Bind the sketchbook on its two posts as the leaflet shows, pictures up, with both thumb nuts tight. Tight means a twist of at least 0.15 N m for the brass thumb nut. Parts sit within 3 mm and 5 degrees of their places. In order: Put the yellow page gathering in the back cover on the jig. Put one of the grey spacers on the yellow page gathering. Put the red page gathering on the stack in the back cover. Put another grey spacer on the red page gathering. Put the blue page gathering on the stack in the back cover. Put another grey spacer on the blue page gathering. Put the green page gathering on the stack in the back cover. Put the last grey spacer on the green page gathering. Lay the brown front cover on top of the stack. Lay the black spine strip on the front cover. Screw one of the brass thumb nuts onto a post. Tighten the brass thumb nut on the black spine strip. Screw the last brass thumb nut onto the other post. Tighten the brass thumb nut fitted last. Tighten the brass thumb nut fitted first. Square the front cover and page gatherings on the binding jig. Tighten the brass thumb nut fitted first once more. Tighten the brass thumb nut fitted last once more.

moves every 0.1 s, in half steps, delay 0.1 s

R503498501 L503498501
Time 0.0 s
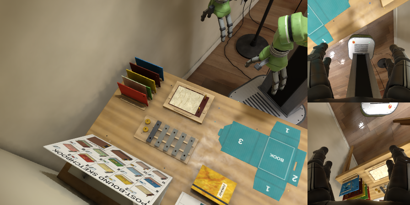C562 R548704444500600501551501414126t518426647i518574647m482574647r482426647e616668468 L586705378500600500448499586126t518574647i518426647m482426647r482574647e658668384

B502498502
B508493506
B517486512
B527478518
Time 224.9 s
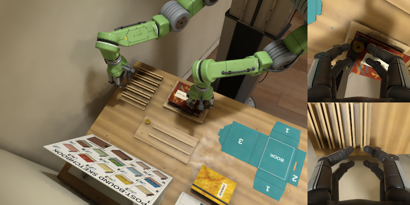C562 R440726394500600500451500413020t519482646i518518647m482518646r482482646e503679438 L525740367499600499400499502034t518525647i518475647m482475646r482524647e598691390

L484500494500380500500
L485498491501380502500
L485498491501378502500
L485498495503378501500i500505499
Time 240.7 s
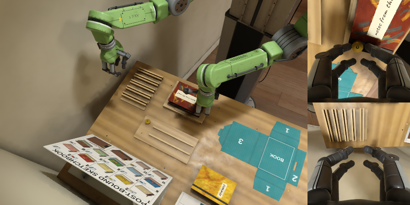C562 R440703394500600501451501413020t519482646i518518647m482518646r482482646e502657438 L530739362500600501524499597029t519521646i518476646m482486644r482514644e602673391

Li500501500m500494502r500506502
L503498503500488500500
L502496506500466500500r500502501
L502496510501436502500
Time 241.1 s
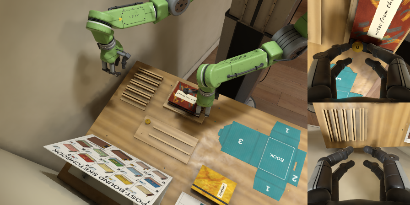C562 R440703394500600501451501413020t519482646i518518647m482518646r482482646e502657438 L530739363500600501521499598035t519525646i518474646m482476646r482524646e602673391

L500496515501410502500m500499500
Re499502498 L499498518500392500500e503506501
L494498518500386500500
L492498516500384500500
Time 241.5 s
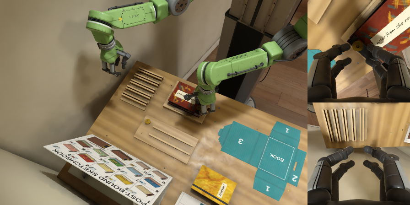C562 R440703394500600501451501413020t519482646i518518647m482518646r482482646e502657438 L529739365499600501464499593034t519525646i518474646m482475646r482524647e602675391

L488498514500384500500
L486498508500386500500
L487498505500386500500
L486498504500384500500
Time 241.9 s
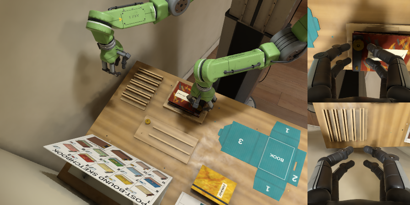C562 R440703394500600501451501413020t519482646i518518647m482518646r482482646e502657438 L527739367499600500408499538034t519525646i518474646m482475646r482524647e601677390

L485498500500384500500
L485500495500384500500
L486500493500384500500
L487500490500384500500
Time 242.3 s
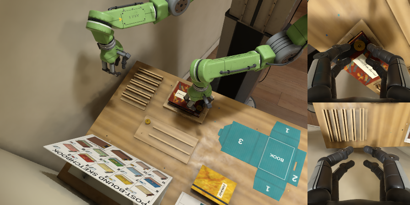C562 R440703394500600501451501413020t519482646i518518647m482518646r482482646e502657438 L524739367500600500409500459034t519525646i518474646m482475646r482524647e598680390

L489498489498386501500
L495498487500386500500
L498498484500386500500
L500498480500384500500
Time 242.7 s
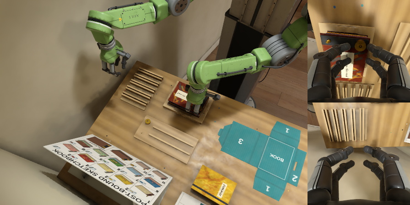C562 R440703394500600501451501413020t519482646i518518647m482518646r482482646e502657438 L522739365500600499467499406034t519525646i518474646m482475646r482524647e595682389

L505500481500384500500
L510500483500384500500
L512498486500386500500
L514498488500386500500
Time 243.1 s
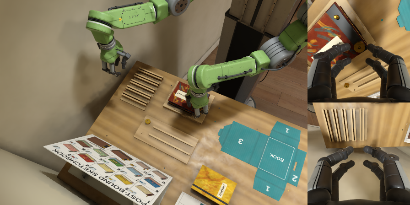C562 R440703394500600501451501413020t519482646i518518647m482518646r482482646e502657438 L522739361501600500547500412034t519525646i518474646m482475646r482524647e594685388

L515498489500384500500
L517500493500384500500
L519500499499384498500
L520500500499386498500
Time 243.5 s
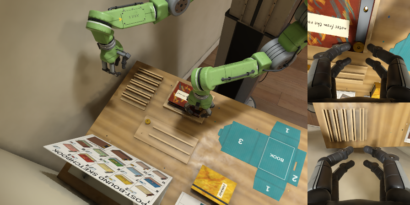C562 R440703394500600501451501413020t519482646i518518647m482518646r482482646e502657438 L525738359501600500596500473034t519525646i518474646m482475646r482524647e595687388

L520500502498386501500
L518502506498398501500
L514504507500418500500
L507502506500446500500
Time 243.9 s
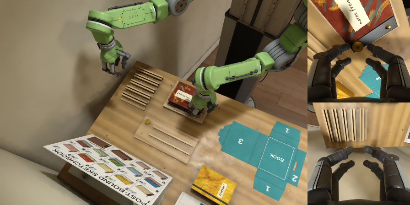C562 R440703394500600501451501413020t519482646i518518647m482518646r482482646e502657438 L528739359501600500587499549034t519525646i518474646m482475646r482524647e598689389

hold
L503500501500494500500
L503500501
hold
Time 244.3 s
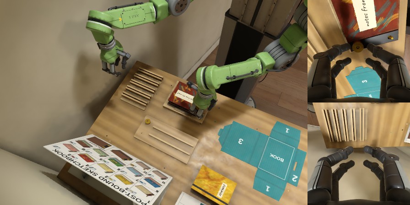C562 R440703394500600501451501413020t519482646i518518647m482518646r482482646e502657438 L529739360501600500573499568034t519525646i518474646m482475646r482524647e599689389

Lt500495500i500504500m500505500r500495500
hold
Lt500496500i500504500m500505500r500495500
Lt500496500i500504500m500505500r500496500
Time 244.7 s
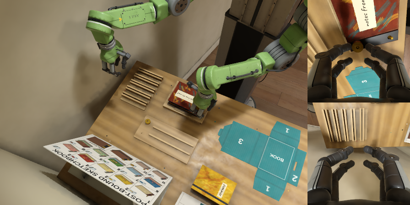C562 R440703394500600501451501413020t519482646i518518647m482518646r482482646e502657438 L529739360501600501573499568027t519520646i518477646m482479646r482520647e599689389

Li500504500
Li500501500
Lt500498499i500505498m500505498r500495498
Lt500494497i500511496m500510496r500489496
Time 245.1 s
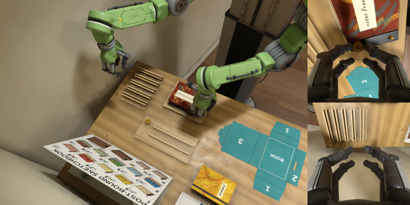C562 R440703394500600501451501413020t519482646i518518647m482518646r482482646e502657438 L529739360501600501573499568022t519517646i518479646m482483646r482517646e599689389

L502500499500510500500t500492496i500513495m500511495r500488495
L498500496500530500500t500492497i500514495m500509496r500490496
L495500493500556500500m500505498r500495498
L491500493501580502500t500491498i500514496m500504499r500496499
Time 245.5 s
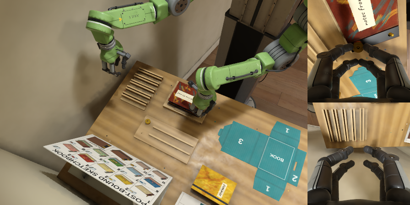C562 R440703394500600501451501413020t519482646i518518647m482518646r482482646e502657438 L528740360501600500582499558018t519516645i518481645m482493642r482506642e598689389

L489498494501594502500t499491497i500513496
L486500497500600500500t499492498i500512497m500502500r500498500
L486500502500602500500t499494498i500509498m500500501r500501501
L485500506500602500500t499496498i500506498m500497501r500503501
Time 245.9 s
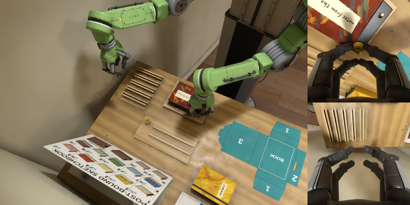C562 R440703394500600501451501413020t519482646i518518647m482518646r482482646e502657438 L526740358501600500600499496019t519516646i518481646m482493643r482507643e596688388

L485500506500602500500t499497499i500505499m500496502r500504502
L484500504498602501500t499499500i500502500m500495502r500505502
L487500505499602503500i500501500m500495502r500505502
L489502509501602502500t499499500m500496501
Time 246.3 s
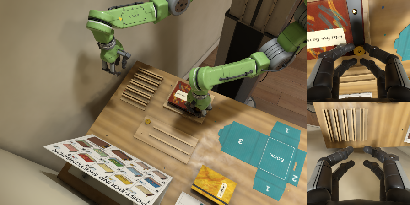C562 R440702395500600501451500413020t519482646i518518647m482518646r482482646e502657438 L523740360501600500573499431017t519517646i518483646m482489645r482511645e594686388

L492498512500600500500t500499500i500499500r500503501
L494496516500600500500m500498500
L500498520500600500500r500502500
L504498520500602500500i500504500m500498501r500503501
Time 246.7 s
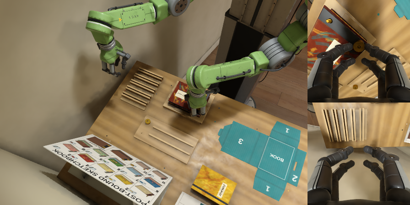C562 R439703394500600501451501413020t519482646i518518647m482518646r482482646e502657438 L521740362501600499510499401023t519518647i518479647m482485646r482514646e593685388

L510498520500602500500i500506499m500498501
L513500516501600502500i500503500
L514500512501600502500i500503500
L512498508500600500500i500503499
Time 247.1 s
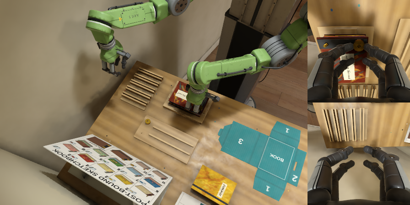C562 R440702395500600500451501413020t519482646i518518647m482518646r482482646e502657438 L522739366500600499443499418020t519517647i518482647m482483646r482517647e595684389

L514500507500602500500
L514500507500602500500i500504499
L516500506500602500500t499499499i500505499
L517500504500600500500
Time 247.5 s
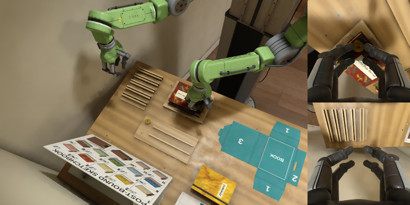C562 R440703394500600501451501413020t519482646i518518647m482518646r482482646e502657438 L525740367500600499403500476019t519517647i518482647m482483646r482517647e598682390

L517500499500600500500i500504499
L517500495500600500500
L515498494500602500500t500498500
L511498491500602500500i500505498
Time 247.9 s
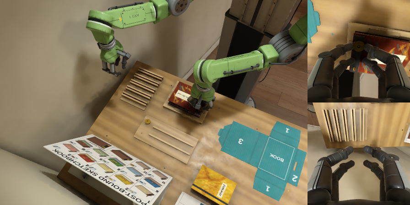C562 R440702394500600501451501413020t519482646i518518647m482518646r482482646e502657438 L528740367500600500411500545021t518518646i518481647m482483646r482517647e601680390

L511498489500600500500i500506498
L510498487500600500500
L507498486500602500500t500497499
R503498501 L505500485500602500500i500507498
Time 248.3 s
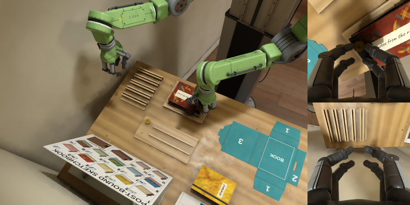C562 R440703394500600501451501413020t519482646i518518647m482518646r482482646e502657438 L530739364500600500461500592021t518519647i518481647m482483646r482517647e602678391

L504500488500590500500t501496499
L502498490500572500500
L502498495500546500500
L501500497500522500500i500507498
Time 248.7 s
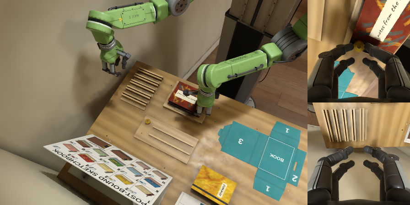C562 R440703394500600501451501413020t519482646i518518647m482518646r482482646e502657438 L530739362500600501518499598021t519518647i518482647m482483646r482517647e602676391

Lt499495498
hold
Li500508497
Lt499501498i500502497m500494500r500506499
Lt499504498i500498498m500492500r500508500
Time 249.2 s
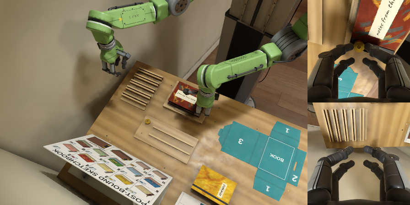C562 R440703394500600501451501413020t519482646i518518647m482518646r482482646e502657438 L530739362500600501524499597021t519519647i518482647m482483646r482517647e601676391

Lt499505499i500497498m500493500r500507500
Lt499505500i500497499
Lt500503501i500496501
Li500496502
